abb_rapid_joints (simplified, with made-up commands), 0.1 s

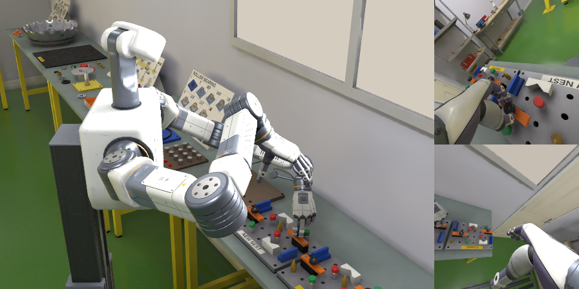R joints 108 50 -81 129 -103 93 -103, 460 -150 454, 0 0 -100, 100 0 0, 96, tips 15 -12 123, 21 106 124, 4 106 125, -13 107 122, -28 104 102. L joints 48 32 -58 65 93 -70 -78, 566 166 64, 0 -1 -100, 7 100 -1, 20, tips 15 -29 125, 24 -64 125, 6 -64 125, -11 -42 56, -22 -41 51. Torso joints 889. Base. Camera 295 -1302 1126, 0 90 -44, 100 0 -1
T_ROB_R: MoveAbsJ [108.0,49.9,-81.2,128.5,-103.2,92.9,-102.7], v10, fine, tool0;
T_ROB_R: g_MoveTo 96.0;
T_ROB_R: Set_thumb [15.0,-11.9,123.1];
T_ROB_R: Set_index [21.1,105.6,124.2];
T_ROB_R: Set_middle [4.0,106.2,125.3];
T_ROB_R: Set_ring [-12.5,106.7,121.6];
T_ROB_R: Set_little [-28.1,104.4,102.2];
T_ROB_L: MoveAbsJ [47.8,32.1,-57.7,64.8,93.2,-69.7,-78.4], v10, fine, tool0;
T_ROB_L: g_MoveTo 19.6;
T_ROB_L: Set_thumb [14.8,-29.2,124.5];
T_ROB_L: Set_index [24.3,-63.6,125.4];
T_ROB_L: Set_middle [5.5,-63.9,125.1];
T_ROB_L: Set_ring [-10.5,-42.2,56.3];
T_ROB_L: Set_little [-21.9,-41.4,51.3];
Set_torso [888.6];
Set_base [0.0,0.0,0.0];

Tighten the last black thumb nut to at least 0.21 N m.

T_ROB_R: MoveAbsJ [108.0,50.0,-81.2,128.5,-103.2,92.9,-102.7], v10, fine, tool0;
T_ROB_R: Set_thumb [14.9,-11.9,123.1];
T_ROB_L: MoveAbsJ [56.0,21.3,-62.1,45.0,94.5,-89.1,-109.2], v800, fine, tool0;
T_ROB_L: g_MoveTo 4.6;
T_ROB_L: Set_thumb [15.4,-42.8,121.1];
T_ROB_L: Set_index [22.8,-55.1,122.9];
T_ROB_L: Set_middle [5.5,-58.0,122.7];
T_ROB_L: Set_ring [-10.7,-42.4,56.0];
T_ROB_L: Set_little [-21.1,-40.5,52.0];
Set_base [-0.1,0.2,0.0];
